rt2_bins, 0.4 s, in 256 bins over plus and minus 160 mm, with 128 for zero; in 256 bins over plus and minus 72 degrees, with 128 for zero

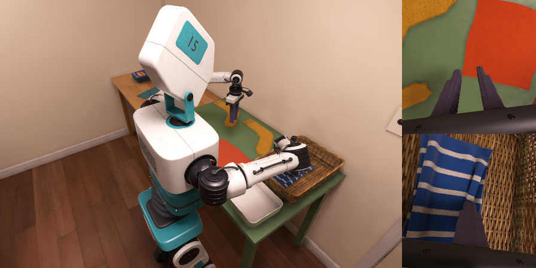R 655 -139 32, 46 -18 -87, 2 -98 21, 0. L 517 244 211, 1 0 -100, -91 -42 -1, 30. Base. Camera -200 -594 944, 40 68 -61, 85 -52 -2

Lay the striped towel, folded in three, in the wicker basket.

0 125 127 127 132 130 128 255 128 128 128 128 128 128 195 128 128 128
